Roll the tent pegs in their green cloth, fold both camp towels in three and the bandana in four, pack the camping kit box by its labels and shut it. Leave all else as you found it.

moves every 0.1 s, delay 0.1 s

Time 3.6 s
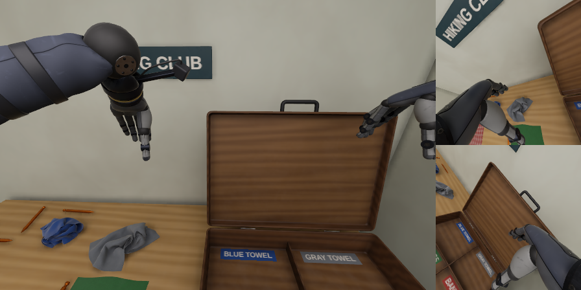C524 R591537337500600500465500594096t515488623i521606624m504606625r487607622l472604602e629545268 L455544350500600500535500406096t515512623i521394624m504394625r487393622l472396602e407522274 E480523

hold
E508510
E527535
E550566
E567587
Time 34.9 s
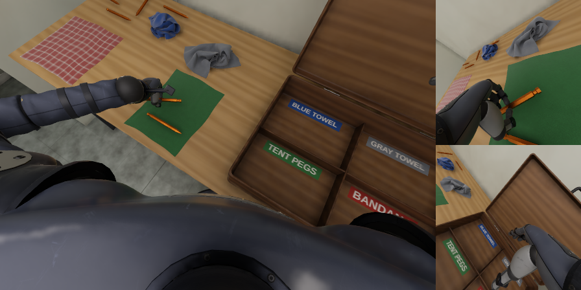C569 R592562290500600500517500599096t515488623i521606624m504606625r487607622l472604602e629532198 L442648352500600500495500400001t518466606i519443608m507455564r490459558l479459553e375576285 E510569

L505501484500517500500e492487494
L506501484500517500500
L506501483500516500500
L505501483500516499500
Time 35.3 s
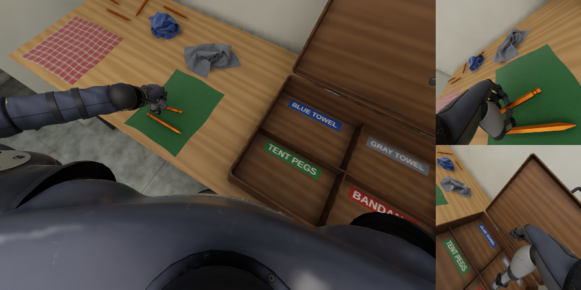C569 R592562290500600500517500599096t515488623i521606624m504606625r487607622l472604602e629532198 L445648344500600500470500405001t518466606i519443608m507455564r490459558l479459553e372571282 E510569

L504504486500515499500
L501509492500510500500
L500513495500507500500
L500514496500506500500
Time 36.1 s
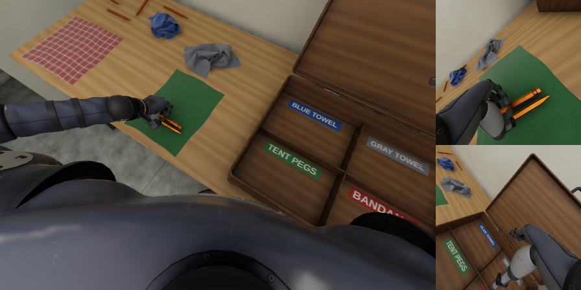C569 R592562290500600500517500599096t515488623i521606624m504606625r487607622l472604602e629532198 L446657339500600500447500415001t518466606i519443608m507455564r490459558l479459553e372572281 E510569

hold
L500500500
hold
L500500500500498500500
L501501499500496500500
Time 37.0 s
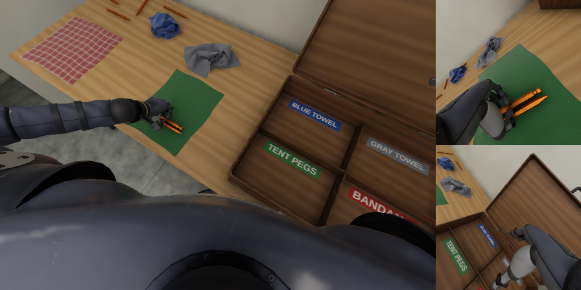C569 R592562290500600500517500599096t515488623i521606624m504606625r487607622l472604602e629532198 L446658338500600500451500413001t518466606i519443608m507455564r490459558l479459553e372573281 E510569

hold
Lt500498499i500502499
Lt499500500i501500499r501501500
Lt499502500i500498499
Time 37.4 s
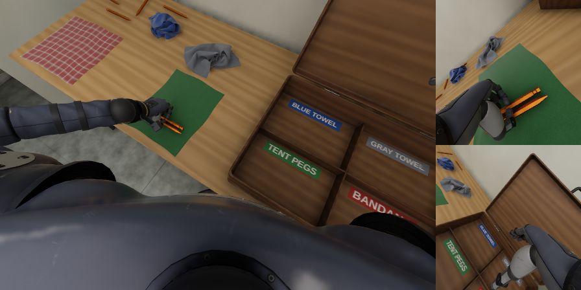C569 R592562290500600500517500599096t515488623i521606624m504606625r487607622l472604602e629532198 L446658338500600500451500413001t518466606i518443608m507455564r490458557l478459553e372573281 E510569

Lt500503500i500497499
Lt500504500i499496500
Lt500506501i499492500m500501503r500500502l500500502
Lt500504500m500501506r500502503l500500503
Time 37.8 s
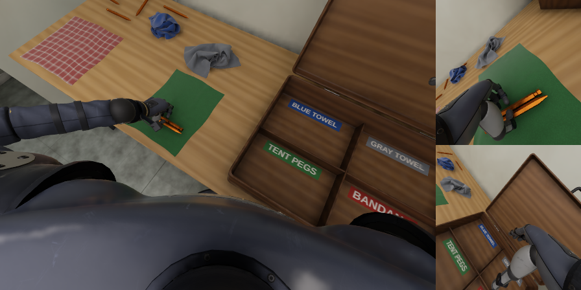C569 R592562290500600500517500599096t515488623i521606624m504606625r487607622l472604602e629532198 L446658338500600500451500413007t518470606i518439608m507455564r491459558l479459553e372573281 E510569

Lm500501507r499501505l500501503
Lm499500506l500500503
Lr500499503l500500502
Lm500500502r500499503l500500502
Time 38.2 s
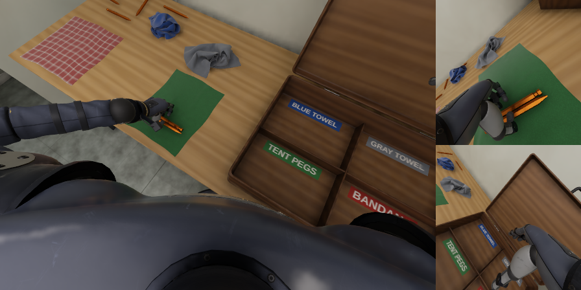C569 R592562290500600500517500599096t515488623i521606624m504606625r487607622l472604602e629532198 L446658338500600500451500413013t518473606i518434607m506457572r490460563l478460557e372573281 E510569

Lr500500502
Lm500500501r500500502
hold
Ll501501501
R503502504 L500495500
R508505512 L500486499
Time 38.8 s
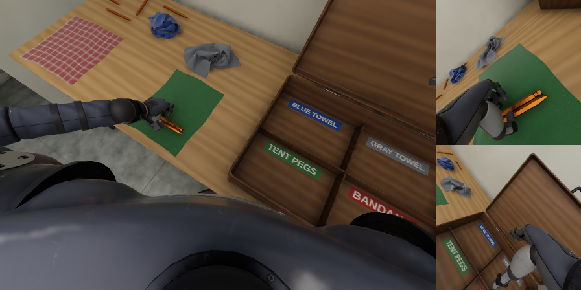C569 R592562290500600500517500599096t515488623i521606624m504606625r487607622l472604602e629532198 L446658338500600500451500413013t518473606i518433607m506457574r490460566l479460559e372572281 E510569

R511507518 L500479500
R512508520 L500477501
R507513522500499500500 L502474504
R495524524500498500500 L506470510499498500500
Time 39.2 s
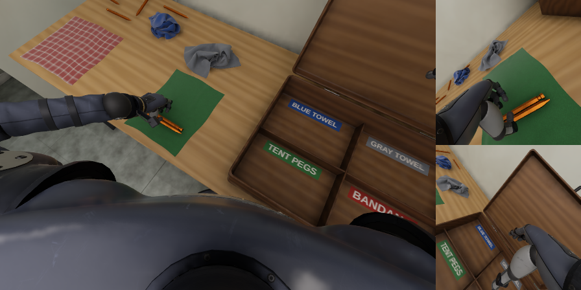C569 R596565298500600500516500599096t515488623i521606624m504606625r487607622l472604602e633535206 L446649338500600500451500413013t518473606i518433607m506457574r490460566l479461559e370567280 E510569

R486532526500497500500 L508467514499497500500
R484534527500497499500 L509466516500497500500
R484534526501497499500 L509466516500496500500
R484534525501497500500 L510466515500496500500
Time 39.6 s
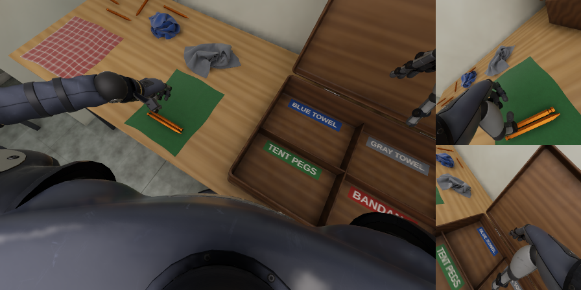C569 R591579309500600499512501599096t515488623i521606624m504606625r487607622l472604602e637547223 L449634344500600500455500411013t518473606i518433607m506457574r490460566l479461559e371566283 E510569

R484533525501496500500 L510465515500497500500e505495514
R484534526500496500500 L509465516500497500500
R485534526500497500500e494530531 L509466516500497500500
R485534526501497500500e492527527 L509467516500496500500
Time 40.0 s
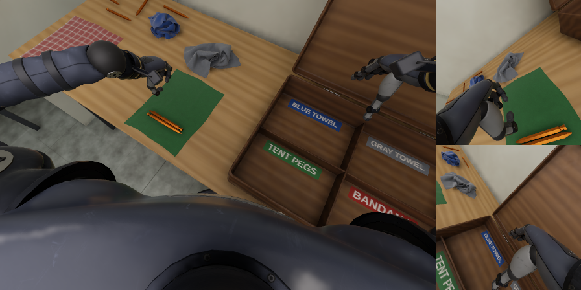C569 R584594320500600499506501600096t515488623i521606624m504606625r487607622l472604602e636562239 L454619351500600500459500409013t518473606i518433607m506457574r490460566l479461559e374564290 E510569

R488525520501498499500e493521521 L507474512
R494512509e496511511 L503487505
hold
hold
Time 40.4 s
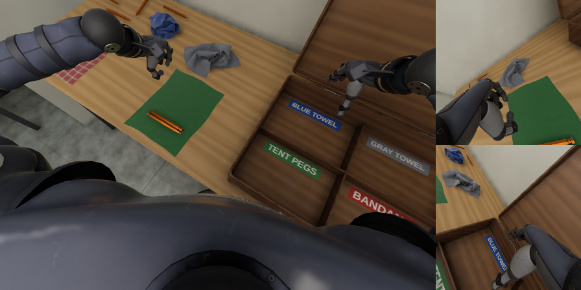C569 R580603327500600500504500600096t515488623i521606624m504606625r487607622l472604602e634568244 L456610355500600500462500408013t518473606i518433607m506457574r490460566l479461559e376563293 E510569

hold
R500500500
hold
L500501501
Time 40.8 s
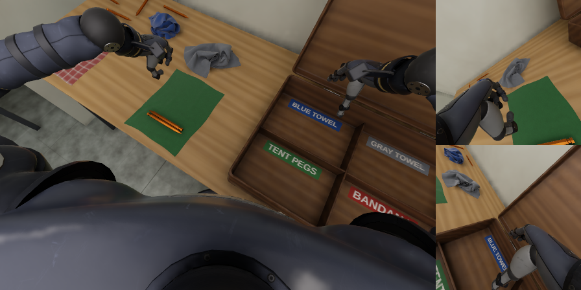C569 R580602327500600500504500600096t515488623i521606624m504606625r487607622l472604602e634568244 L456610355500600500462500408013t518473606i518433607m506457574r490460566l479461559e376563293 E510569

hold
hold
hold
hold
B500500504
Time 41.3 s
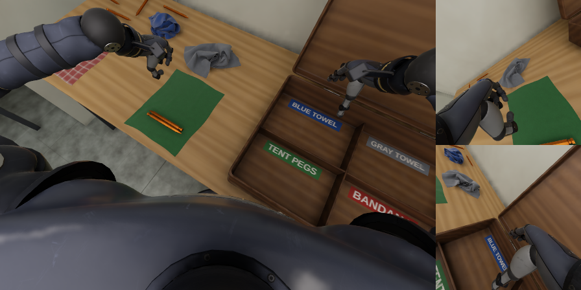C569 R580602327500600500504500600096t515488623i521606624m504606625r487607622l472604602e634568244 L456610356500600500462500408013t518473606i518433607m506457574r490460566l479461559e376563293 E510569

B500500512
B500500522
R499500500500499500500 L498500500 B500500530
B500500538
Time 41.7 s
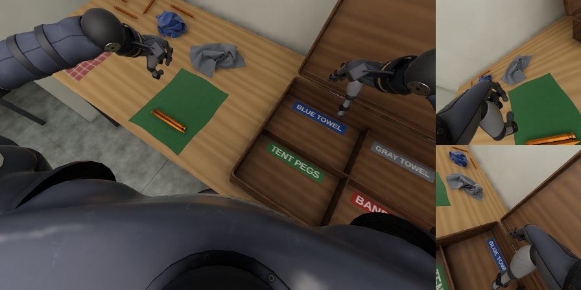C569 R580603327500600500504500600096t515488623i521606624m504606625r487607622l472604602e634567244 L456610356500600500462500408013t518473606i518433607m506457574r490460566l479461559e375563293 E510569

B500500545
R499499501 L500500499500499500500 B500500552
B500500558
R499500500 L499500500 B500500564
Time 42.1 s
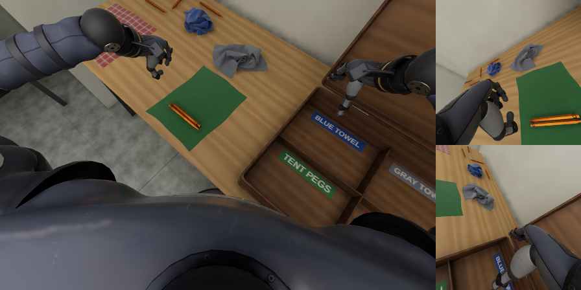C569 R580602327500600500503500600096t515488623i521606624m504606625r487607622l472604602e634568244 L456610355500600500463500407013t518473606i518433607m506457574r490460566l479461559e375563293 E510569

B500500569
B500500574
B500500577
B500500579
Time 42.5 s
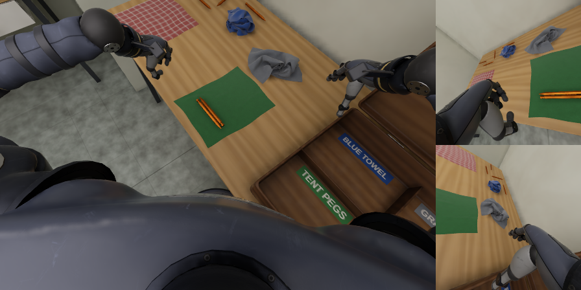C569 R580603327500600500503500600096t515488623i521606624m504606625r487607622l472604602e634568244 L455610355500600500463500407013t518473606i518433607m506457574r490460566l479461559e375563293 E510569

B500500581
B500500582
B500500581
B500500580
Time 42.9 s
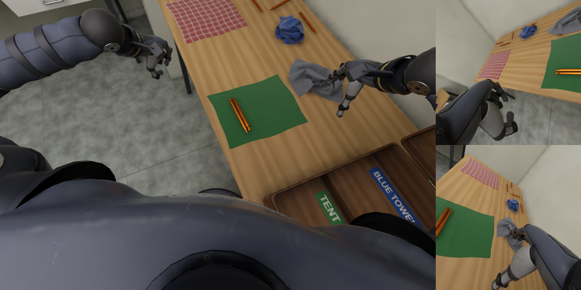C569 R580602327500600500503500600096t515488623i521606624m504606625r487607622l472604602e634568244 L455610355500600500463500407013t518473606i518433607m506457574r490460566l479461559e375563293 E510569

B500500578
R500500500 B500500576
B500500572
B500500567
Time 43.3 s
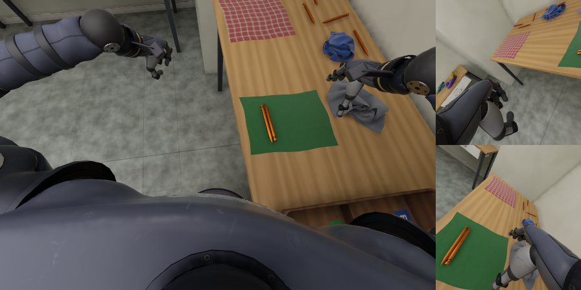C569 R580603327500600500503500600096t515488623i521606624m504606625r487607622l472604602e634568244 L455610355500600500463500407013t518473606i518433607m506457574r490460566l479461559e375563293 E510569

B500500561
B500500554
B500500548
B500500541
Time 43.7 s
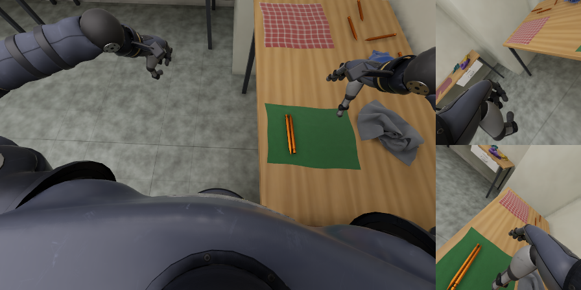C569 R580603327500600500503500600096t515488623i521606624m504606625r487607622l472604602e634568244 L455610355500600500463500407013t518473606i518433607m506457574r490460566l479461559e376563293 E510569

R501500499 B500500533
L501500500 B500500524
B500500516
R501500499 L502499500 B500500508
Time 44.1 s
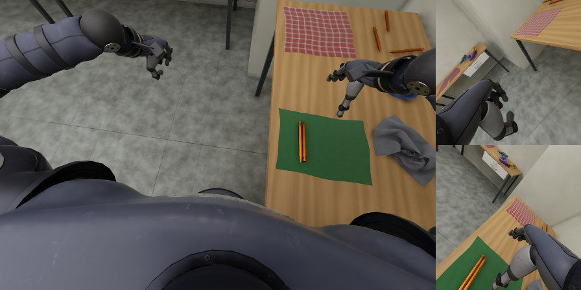C569 R580602327500600500503500600096t515488623i521606624m504606625r487607622l472604602e634568244 L456610355500600500463500407013t518473606i518433607m506457574r490460566l479461559e376563293 E510569

B502500502
B507500500
R501500501 B514500499
B520500499
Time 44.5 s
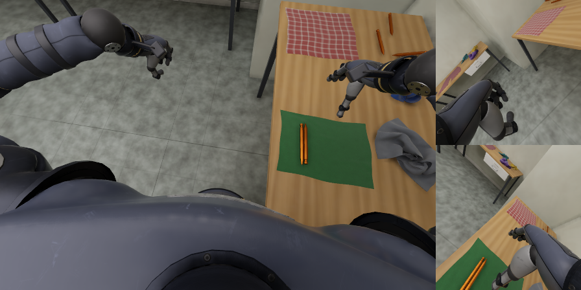C569 R580602327500600500503500600096t515488623i521606624m504606625r487607622l472604602e634567245 L456610356500600500463500407013t518473606i518433607m506457574r490460566l479461559e376564294 E510569

B527500499
B533500500
L500501501 B539500500
B544500500
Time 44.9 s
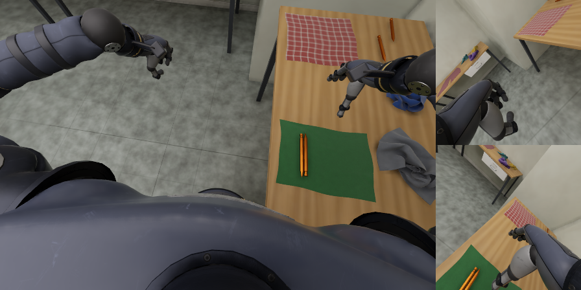C569 R580602327500600500503500600096t515488623i521606624m504606625r487607622l472604602e634567244 L456610356500600500463500407013t518473606i518433607m506457574r490460566l479461559e376564294 E510569

B549500500
B553500500
B558500499
B562500499
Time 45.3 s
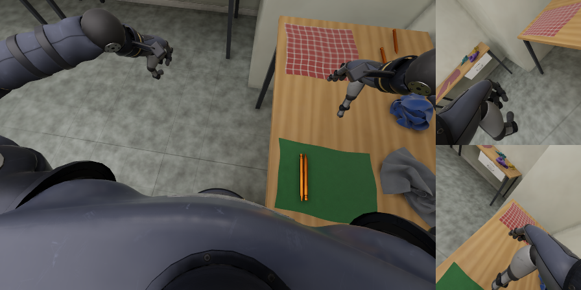C569 R580602327500600500503500600096t515488623i521606624m504606625r487607622l472604602e634567244 L456610356500600500463500407013t518473606i518433607m506457574r490460566l479461559e376564294 E510569

B565500500
B567500500
B570500500
B571500500
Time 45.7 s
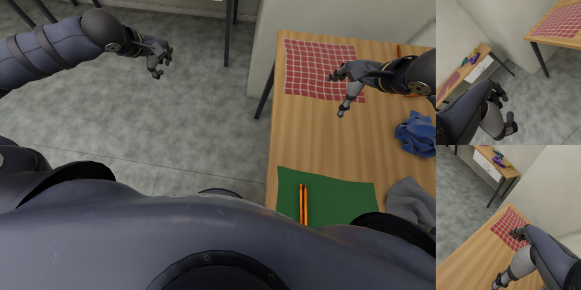C569 R580602327500600500503500600096t515488623i521606624m504606625r487607622l472604602e634567244 L456610356500600500463500407013t518473606i518433607m506457574r490460566l479461559e376564293 E510569

B572500500
B572500499
B572500499
B571500499
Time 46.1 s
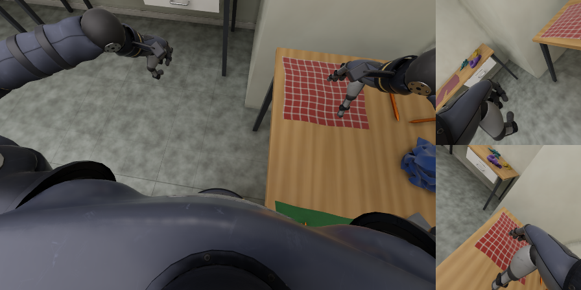C569 R580602327500600500503500600096t515488623i521606624m504606625r487607622l472604602e634567244 L456610355500600500463500407013t518473606i518433607m506457574r490460566l479461559e376564293 E510569

B570500500
B567500500
B564500500
B561500500
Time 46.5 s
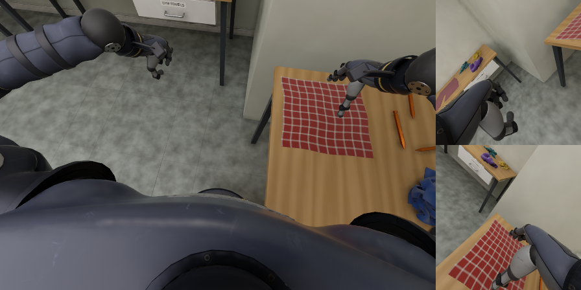C569 R580603327500600500503500600096t515488623i521606624m504606625r487607622l472604602e634567243 L456610355500600500463500407013t518473606i518433607m506457574r490460566l479461559e376564293 E510569

B558500500
B553500500
B548500499
B543500499
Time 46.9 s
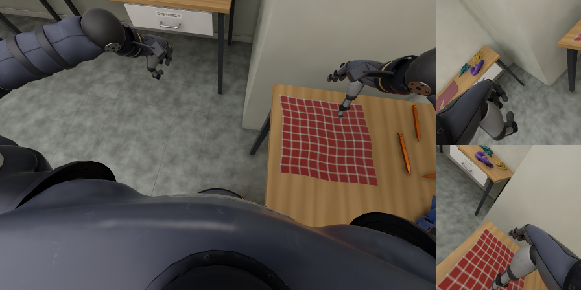C569 R580603327500600500503500600096t515488623i521606624m504606625r487607622l472604602e634567243 L456610355500600500463500407013t518473606i518433607m506457574r490460566l479461559e376564293 E510569

B538500500
B532500500
B526500500
B520500500
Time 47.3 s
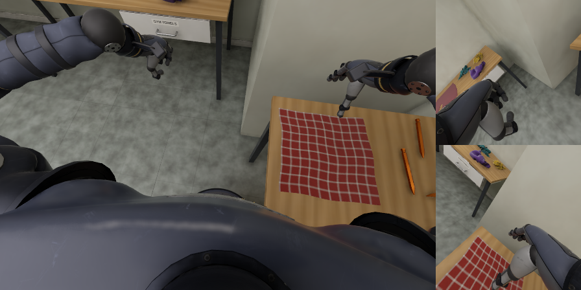C569 R580603327500600500503500600096t515488623i521606624m504606625r487607622l472604602e634567243 L456610355500600500463500407013t518473606i518433607m506457574r490460566l479461559e376564293 E510569

B513500500
B507500500
B502500498
B501500493
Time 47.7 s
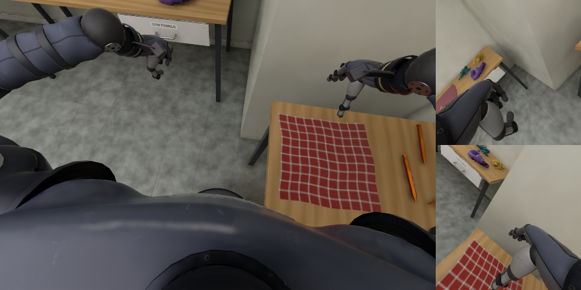C569 R580603327500600500503500600096t515488623i521606624m504606625r487607622l472604602e634567244 L456610355500600500463500407013t518473606i518433607m506457574r490460566l479461559e376564293 E510569

B502500485
B504500477
L502500501500501500500 B505500470
R501500500 L502500501 B506500463
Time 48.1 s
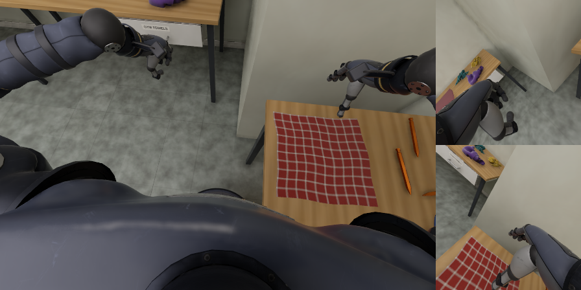C569 R580602327500600500503500600096t515488623i521606624m504606625r487607622l472604602e634567244 L456610355500600500462500407013t518473606i518433607m506457574r490460566l479461559e376564293 E510569

R501500499500501500500 B507500456
B508500450
B509499445
B510499439
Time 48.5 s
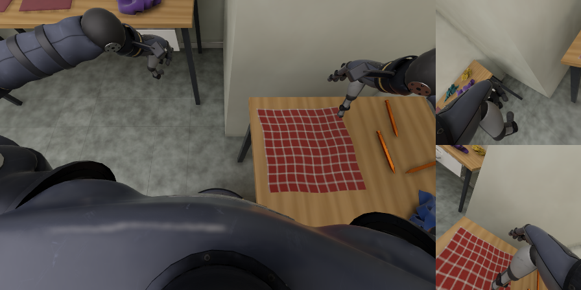C569 R580602327500600500504500600096t515488623i521606624m504606625r487607622l472604602e634567244 L456610356500600500462500408013t518473606i518433607m506457574r490460566l479461559e376564293 E510569

R501500499 L501500500 B511499435
R501500499 L501500500 B512499431
B512499427
B513499423
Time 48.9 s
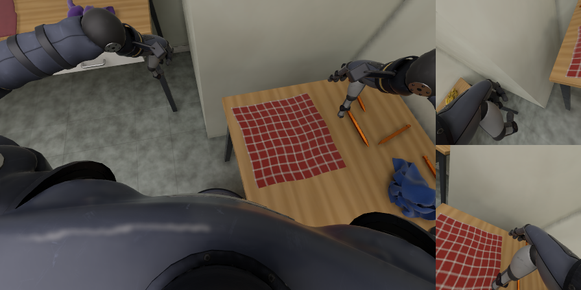C569 R580602327500600500504500600096t515488623i521606624m504606625r487607622l472604602e634567243 L456610356500600500462500408013t518473606i518433607m506457574r490460566l479461559e376564293 E510569

B514499421
L501500500 B514499419
B513499418
B514499417
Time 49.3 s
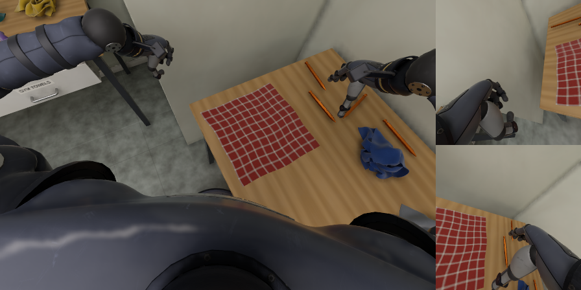C569 R580603327500600500504500600096t515488623i521606624m504606625r487607622l472604602e634567243 L456610356500600500462500408013t518473606i518433607m506457574r490460566l479461559e376564293 E510569

B514499417
B514499418
B513499420
B513499422
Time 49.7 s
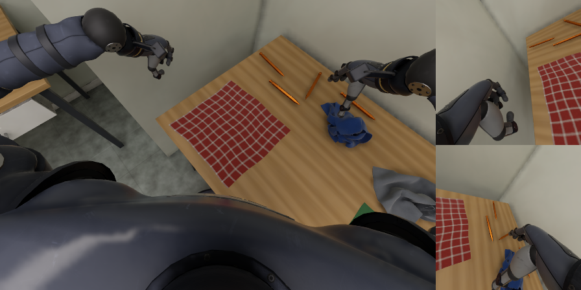C569 R580603327500600500504500600096t515488623i521606624m504606625r487607622l472604602e634567243 L456610356500600500462500408013t518473606i518433607m506457574r490460566l479461559e376564293 E510569

B513499425
B512499428
B511499433
B510499437
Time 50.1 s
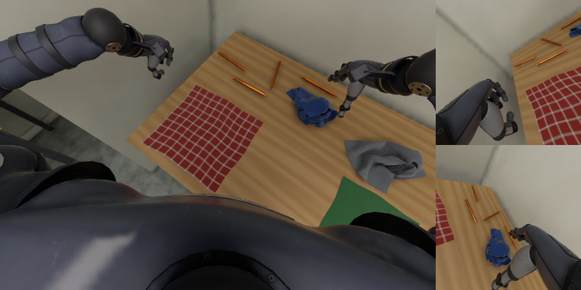C569 R580603327500600500504500600096t515488623i521606624m504606625r487607622l472604602e634567243 L456610356500600500462500408013t518473606i518433607m506457574r490460566l479461559e376564293 E510569

L499499499 B510499442
B509499448
B508499455
B506499461
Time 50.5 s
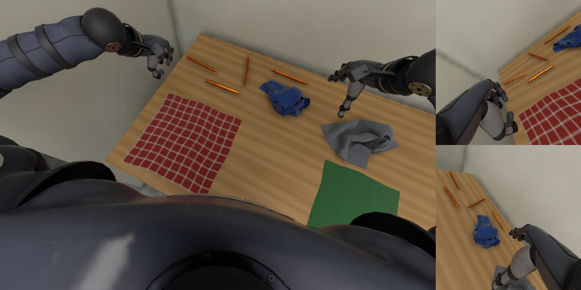C569 R580603327500600500504500600096t515488623i521606624m504606625r487607622l472604602e634567243 L456610356500600500462500408013t518473606i518433607m506457574r490460566l479461559e376564293 E510569

R499499500 B505499467
L499500499 B504499474
R499500500 B503499481
B502499489
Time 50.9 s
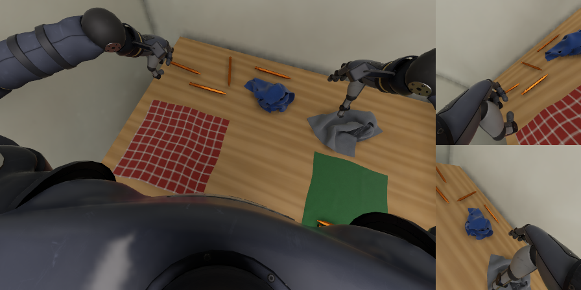C569 R580602327500600500504500600096t515488623i521606624m504606625r487607622l472604602e634567244 L456610356500600500462500408013t518473606i518433607m506457574r490460566l479461559e376564293 E510569

R499500500 L498500500
hold
hold
hold
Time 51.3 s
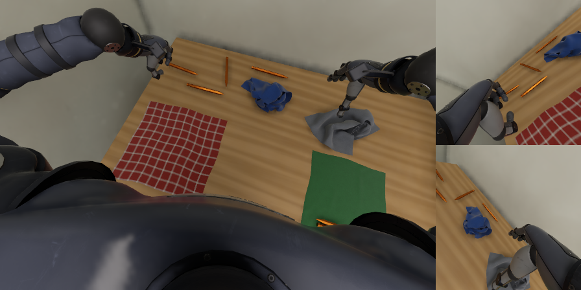C569 R580602327500600500504500600096t515488623i521606624m504606625r487607622l472604602e634567244 L456610356500600500462500408013t518473606i518433607m506457574r490460566l479461559e376564293 E510569

hold
B500500500
E491490
E471468
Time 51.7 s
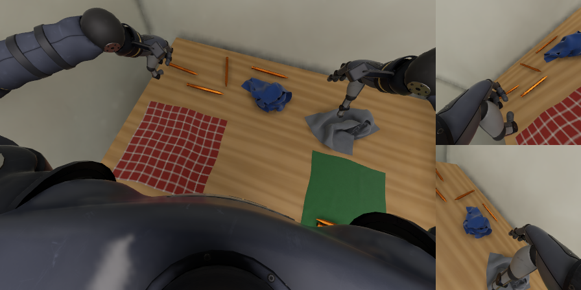C568 R579603327500600500504500600096t515488623i521606624m504606625r487607622l472604602e634568245 L455610355500600500463500407013t518473606i518433607m506457574r490460566l479461559e375564292 E510568

E450444
E441434
E453448
hold
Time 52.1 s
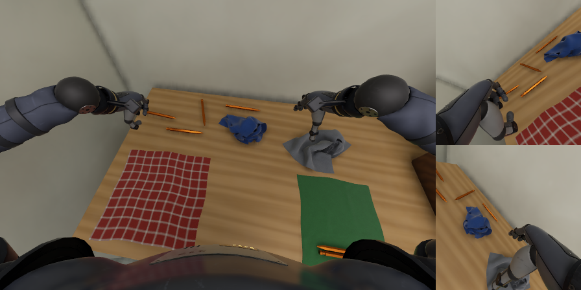C555 R558607339500600500482500598096t515488623i521606624m504606625r487607622l472604602e629572269 L431614339500600500483500401013t518473606i518433607m506457574r490460566l479461559e366568261 E497554

hold
hold
hold
hold
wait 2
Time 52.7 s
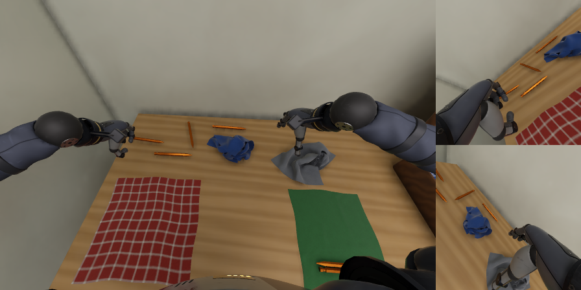C552 R554607340500600500478500598096t515488623i521606624m504606625r487607622l472604602e627572274 L426615336500600500487500401013t518473606i518433607m506457574r490460566l479461559e365568255 E495552

Rm500497500
Ri498500500m500480498r500487501l500497502
Ri496500500m500453483r500460494l502476507
Ri495500500m502445459r502440468l506444494
Rm503463455r503451451l507440465
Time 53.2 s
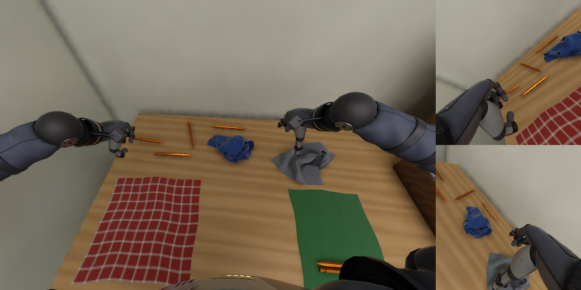C552 R554607340500600500478500598079t515488623i517606624m504557606r487562612l474573609e627572274 L426615336500600500487500401013t518473606i518433607m506457574r490460566l479461559e365568255 E495552

Ri498500500m502486469r503478455l504465454
Rl501493468
Rl500501487
Rm500500499r500500497l501500495
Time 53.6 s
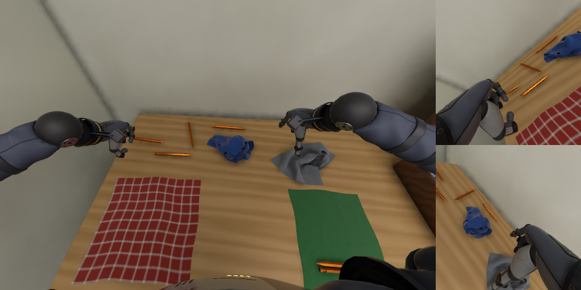C552 R554607340500600500478500598072t515488623i515605624m506543575r490540568l478539562e627572274 L426615336500600500487500401013t518473606i518433607m506457574r490460566l479461559e365568255 E495552

R500503500l501500497 L500502500
R500509500e500509500 L500508500e500509500
R500516500e500517500 L500516500e500517500
R500522500e500521500 L500523500e500521500
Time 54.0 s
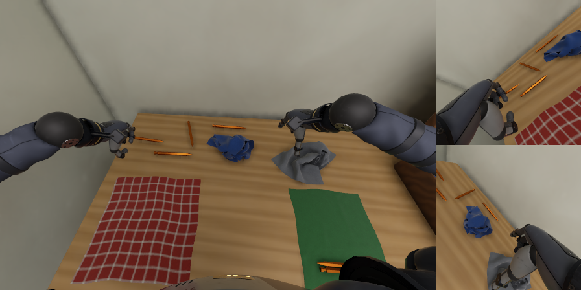C552 R554608340500600500478500598072t515488623i515606624m506543575r490540566l479539560e627573274 L426615336500600500487500401013t518473606i518433607m506457574r490460566l479461559e365569255 E495552

R500526500e500522499 L500527500e500522500
R500525500e500523499 L500525500e500523499
R500521500e500521500 L500521500e500521500
R500518500e500520500 L500519500e500520500
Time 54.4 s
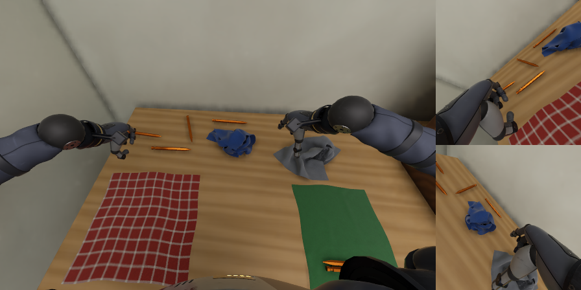C552 R554609340500600500478500598072t515488623i515606624m506543575r490540566l479539560e627573274 L426617336500600500487500401013t518473606i518433607m506457574r490460566l479461559e365569255 E495552

R500518500e500519500 L500518500e500519500
R500519500e500518500 L500518500e500519500
R500518500e500518500 L500518500e500518500
R500517500e500518500 L500518499e500518500
